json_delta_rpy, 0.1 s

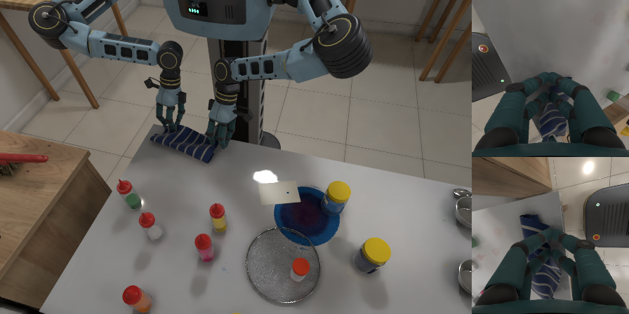R 309 -106 40, 29 -10 -95, -94 15 -30, 0, tips 19 -3 132, 19 8 133, -19 9 133, -19 -6 133. L 343 73 41, 39 -10 -92, 90 -18 40, 0, tips 19 3 132, 19 -8 133, -19 -9 133, -19 4 133. Base. Camera 867 312 735, -56 -20 -80, -29 96 -4

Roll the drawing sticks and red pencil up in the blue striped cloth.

{"right": {"position": {"x": -0.7, "y": -0.3, "z": -2.0}, "rotation": {"roll": -0.6, "pitch": -0.2, "yaw": 0.2}}, "left": {"position": {"x": -1.0, "y": -0.1, "z": -2.5}, "rotation": {"roll": 0.0, "pitch": -0.3, "yaw": 0.1}}}
